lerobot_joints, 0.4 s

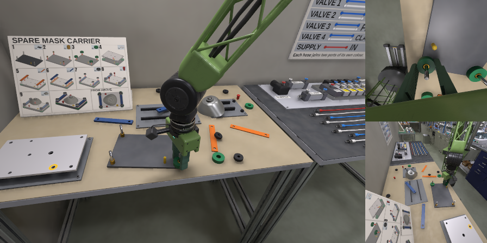R joints -19 45 104 -1 31 -50, 816 256 15, 0 -1 -100, 93 -36 0, 37. Torso joints 641. Base. Camera 577 558 446, 51 -64 -58, -75 -65 6
{"j1.pos": -18.8, "j2.pos": 45.0, "j3.pos": 103.7, "j4.pos": -0.7, "j5.pos": 31.4, "j6.pos": -49.8, "grip.pos": 36, "t1.pos": 641.0, "forward.pos": 0.0, "left.pos": 0.0, "turn_left.pos": 0.0}

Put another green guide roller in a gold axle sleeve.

{"j1.pos": -18.8, "j2.pos": 45.1, "j3.pos": 103.8, "j4.pos": -0.7, "j5.pos": 31.2, "j6.pos": -49.8, "grip.pos": 49, "t1.pos": 640.9, "forward.pos": -0.1, "left.pos": -0.1, "turn_left.pos": 0.0}
